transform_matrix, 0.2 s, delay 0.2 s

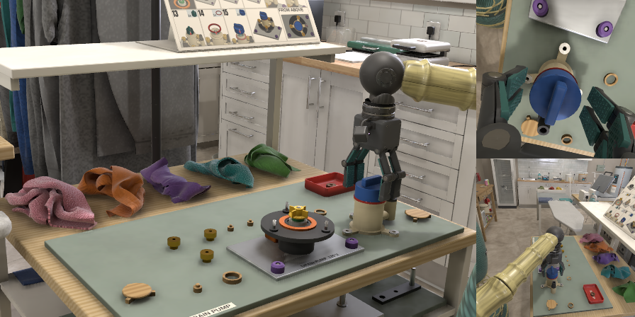R 577 -425 103, -1 0 -100, 98 -18 -1, 85. Camera -42 660 533, 64 -71 -30, -73 -68 3
matrix: 0.183 0.983 -0.005 0.577 0.983 -0.183 0.001 -0.425 0.000 -0.005 -1.000 0.103; gripper: 0.085

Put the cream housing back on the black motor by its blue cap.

matrix: 0.183 0.983 0.003 0.577 0.983 -0.183 -0.001 -0.425 0.000 0.004 -1.000 0.103; gripper: 0.045
